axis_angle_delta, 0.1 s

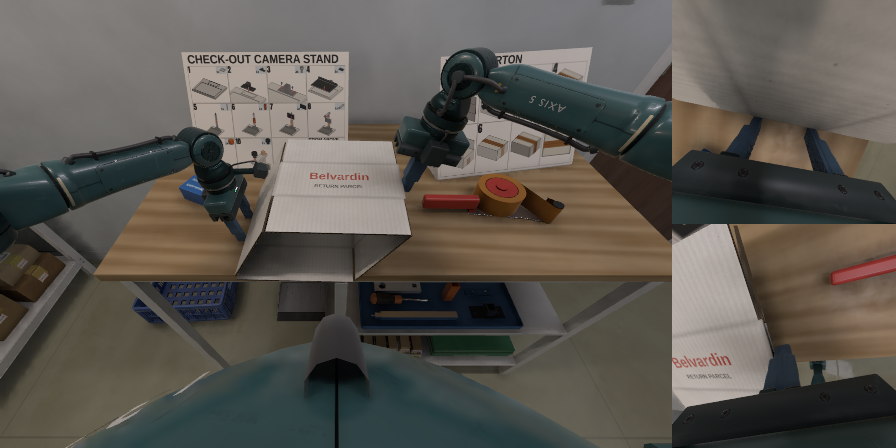R 531 -137 994, 0 24 -97, -2 -97 -24, 0. L 541 214 863, 0 -14 -99, -100 2 0, 60. Base. Head 0 48. Camera 108 0 1348, 67 0 -74, 0 -100 0

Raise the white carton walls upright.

right position: 0.0 1.2 0.5; rotation: -1.00 -0.01 -0.01 5.5; gripper: 0.1
left position: 0.1 -0.1 0.0; rotation: -1.00 0.00 0.00 4.3; gripper: 6.0
base: 0.0 0.0 0.0
